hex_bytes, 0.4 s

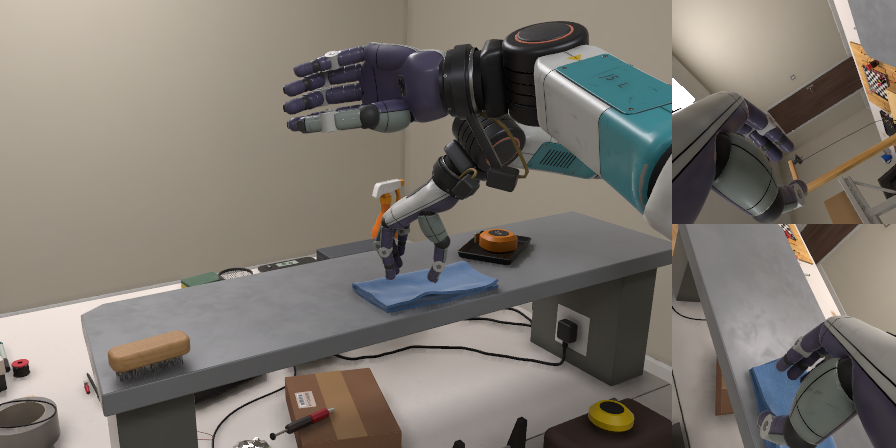R 102 348 898, 7 100 3, -91 5 40, 44, tips 15 18 122, 21 77 123, 4 77 123, -13 77 119, -28 79 107. L -30 97 646, -95 15 -28, 28 0 -96, 30, tips 15 -25 122, 21 -70 123, 4 -70 123, -12 -71 120, -28 -72 108. Camera 409, 0 30 96, 100 1 0

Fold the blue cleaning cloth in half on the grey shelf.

80F8C38168837D246D865800800800800800800800800800800800800800800800800800800800800800AC6800800800800800800800800800800800800800800800
